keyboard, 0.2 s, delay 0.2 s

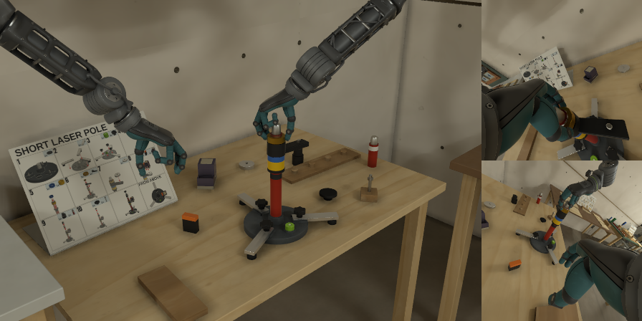R -206 541 1117, 0 100 0, 98 0 19, 66, tips 15 6 124, 24 87 125, 7 87 125, -10 41 66. L 80 522 1272, 0 100 0, 93 0 -36, 41, tips 16 -16 124, 24 -71 125, 6 -73 125, -10 -43 55. Base. Camera 805, -1 42 91, 100 2 0

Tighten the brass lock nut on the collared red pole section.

L> d1 e9 x15
